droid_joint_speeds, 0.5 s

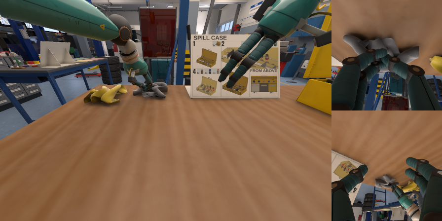R joints 80 73 -65 114 88 -65 -74, 484 -173 1003, 30 30 -91, -71 71 0, 70, tips 0 -44 146, 12 43 147, -12 43 147. L joints 87 34 -80 58 -105 51 131, 696 98 902, 49 -15 -86, 14 99 -9, 0, tips 0 -1 143, 12 -7 143, -12 -2 146. Torso joints 484. Base. Head 0 30. Camera 199 0 1065, 87 0 -50, 0 -100 0

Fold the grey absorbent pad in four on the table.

[0.00, 0.00, 0.00, 0.00, 0.00, 0.00, 0.00, 0.44, 0.000, 0.000, 0.000, 0.000, 0.000, 0.000, 0.000, 0.000, 0.000, -0.01, 0.07, -0.01, 0.07, -0.03, 0.00, 0.06, 1.00, 0.000, 0.000, 0.000, 0.000, 0.000, 0.000, 0.000, 0.000, 0.000, 0.000, 0.000, 0.000, -0.031, 0.00, 0.00]
